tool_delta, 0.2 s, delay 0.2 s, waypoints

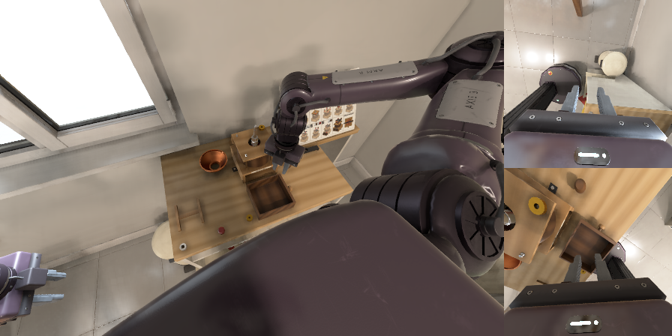R 98 524 352, 1 100 0, 86 -1 -51, 26. L -453 506 6, 0 100 0, -39 -1 92, 35. Base. Head -33 56. Camera 718, 0 83 56, 100 0 0

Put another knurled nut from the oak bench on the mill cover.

R468493521500500450520 L500500500 B500500500 E503500
